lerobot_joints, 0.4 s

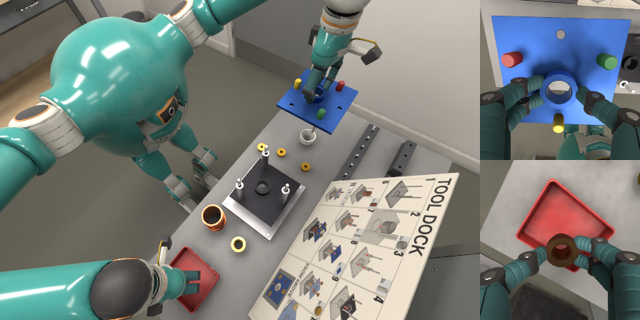R joints 133 87 -102 107 107 -80 5, 499 -298 75, 1 1 -100, 78 63 1, 27, tips 0 -22 144, 12 23 146, -12 22 146. L joints 140 69 -79 86 -66 107 -38, 521 201 258, 0 0 -100, 0 -100 0, 34, tips 0 26 144, 12 -25 146, -12 -25 146. Torso joints 363. Base. Camera 626 -185 634, -32 34 -88, 79 61 -6
{"right_j1.pos": 132.6, "right_j2.pos": 87.1, "right_j3.pos": -101.5, "right_j4.pos": 107.3, "right_j5.pos": 106.8, "right_j6.pos": -79.8, "right_j7.pos": 5.1, "right_grip.pos": 21, "right_thumb_x.pos": 0.0, "right_thumb_y.pos": -21.7, "right_thumb_z.pos": 143.6, "right_index_x.pos": 11.5, "right_index_y.pos": 23.3, "right_index_z.pos": 145.7, "right_middle_x.pos": -11.5, "right_middle_y.pos": 21.7, "right_middle_z.pos": 145.5, "left_j1.pos": 139.9, "left_j2.pos": 68.8, "left_j3.pos": -79.4, "left_j4.pos": 86.3, "left_j5.pos": -65.7, "left_j6.pos": 107.1, "left_j7.pos": -38.3, "left_grip.pos": 27, "left_thumb_x.pos": 0.0, "left_thumb_y.pos": 25.9, "left_thumb_z.pos": 144.4, "left_index_x.pos": 11.5, "left_index_y.pos": -25.5, "left_index_z.pos": 146.4, "left_middle_x.pos": -11.5, "left_middle_y.pos": -24.7, "left_middle_z.pos": 145.9, "t1.pos": 363.2, "forward.pos": 0.0, "left.pos": 0.0, "turn_left.pos": 0.0}

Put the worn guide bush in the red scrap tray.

{"right_j1.pos": 131.0, "right_j2.pos": 86.2, "right_j3.pos": -101.8, "right_j4.pos": 108.8, "right_j5.pos": 105.1, "right_j6.pos": -77.7, "right_j7.pos": 7.2, "right_grip.pos": 10, "right_thumb_x.pos": 0.0, "right_thumb_y.pos": 9.3, "right_thumb_z.pos": 127.6, "right_index_x.pos": 11.5, "right_index_y.pos": -4.4, "right_index_z.pos": 134.7, "right_middle_x.pos": -11.5, "right_middle_y.pos": -4.0, "right_middle_z.pos": 135.2, "left_j1.pos": 140.1, "left_j2.pos": 68.8, "left_j3.pos": -79.3, "left_j4.pos": 86.3, "left_j5.pos": -65.7, "left_j6.pos": 107.2, "left_j7.pos": -38.2, "left_grip.pos": 15, "left_thumb_x.pos": 0.0, "left_thumb_y.pos": -11.2, "left_thumb_z.pos": 126.4, "left_index_x.pos": 11.5, "left_index_y.pos": 8.4, "left_index_z.pos": 131.0, "left_middle_x.pos": -11.5, "left_middle_y.pos": 6.6, "left_middle_z.pos": 132.6, "t1.pos": 363.3, "forward.pos": 0.2, "left.pos": 0.0, "turn_left.pos": 0.0}
